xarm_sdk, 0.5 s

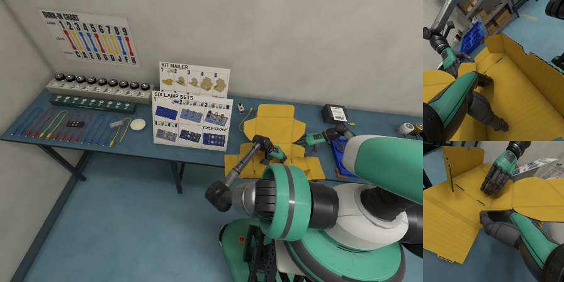R 513 -121 807, -1 7 -100, -9 99 7, 58, tips 73 71 89, 23 135 106, 5 153 102, -18 147 95, -40 123 85. L 395 77 815, 5 -2 -100, -11 99 -3, 96, tips 15 13 122, 21 -106 124, 2 -105 125, -12 -107 122, -28 -105 102. Base. Camera -172 386 1746, 58 4 -82, 13 -99 5
right.set_servo_cartesian([512.6, -120.5, 807.3, 176.1, -0.1, -174.7])
right.set_gripper_position(514)
right.move_thumb(72.8, 71.2, 89.1)
right.move_index(22.9, 135.2, 106.2)
right.move_middle(5.2, 153.4, 102.3)
right.move_ring(-18.1, 147.2, 95.0)
right.move_little(-40.0, 122.9, 84.9)
left.set_servo_cartesian([394.6, 77.3, 814.7, -178.3, 2.7, -173.4])
left.set_gripper_position(850)
left.move_thumb(14.8, 12.6, 122.4)
left.move_index(20.7, -105.6, 124.2)
left.move_middle(2.4, -105.0, 125.0)
left.move_ring(-12.2, -106.7, 121.9)
left.move_little(-27.9, -104.6, 102.1)
base.move(0.0, 0.0, 0.0)

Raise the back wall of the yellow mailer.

right.set_servo_cartesian([505.4, -103.2, 822.3, 174.8, -0.2, -173.7])
right.set_gripper_position(542)
right.move_thumb(72.8, 71.3, 89.1)
right.move_index(25.8, 143.4, 96.0)
right.move_middle(5.7, 153.4, 102.0)
right.move_ring(-18.1, 147.4, 94.9)
right.move_little(-40.1, 122.9, 84.8)
left.set_servo_cartesian([394.0, 81.7, 802.3, -179.9, 10.2, -172.9])
left.set_gripper_position(738)
left.move_thumb(12.6, 7.7, 123.3)
left.move_index(20.6, -105.7, 124.4)
left.move_middle(2.6, -92.8, 128.1)
left.move_ring(-12.1, -106.0, 121.7)
left.move_little(-28.3, -104.9, 101.8)
base.move(-0.1, 0.1, 0.0)
